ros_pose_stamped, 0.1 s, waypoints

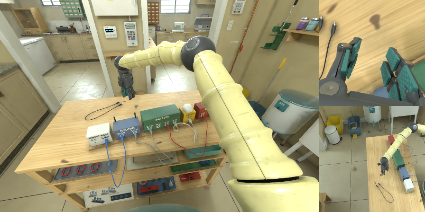R 898 103 144, 1 -2 -100, -67 -74 1, 50. Base. Camera 136 -13 631, 78 -11 -62, -14 -99 0
pose: {position: {x: 0.8975, y: 0.1034, z: 0.1441}, orientation: {x: 0.934, y: -0.357, z: 0.007, w: 0.008}}
gripper: {position: 0.0497}
base: {forward: 0.0000, left: 0.0000, turn_left: 0.000}

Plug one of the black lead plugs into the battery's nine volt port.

pose: {position: {x: 0.9096, y: 0.1296, z: 0.1287}, orientation: {x: 0.937, y: -0.348, z: 0.011, w: 0.005}}
